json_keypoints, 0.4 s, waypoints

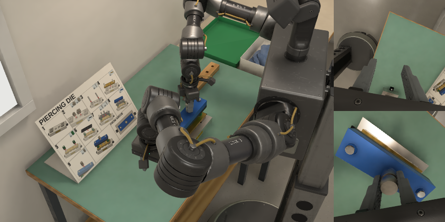R 400 -70 1018, 0 0 -100, -54 84 0, 26. L 389 370 1156, 0 0 -100, 99 -13 0, 45. Base. Camera 105 1038 2119, 24 -67 -70, -95 -32 -2
{"right": {"points": [399.9, -69.6, 1137.5, 412.6, -89.2, 1017.6, 387.7, -50.1, 1017.5]}, "left": {"points": [388.9, 370.2, 1276.3, 421.5, 365.9, 1156.4, 356.6, 374.4, 1156.3]}, "base": [0.0, 0.0, 0.000]}

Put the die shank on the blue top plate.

{"right": {"points": [399.3, -70.0, 1135.5, 414.9, -94.8, 1015.5, 384.1, -45.2, 1015.4]}, "left": {"points": [389.1, 370.2, 1276.4, 421.8, 365.9, 1156.5, 356.9, 374.5, 1156.4]}}
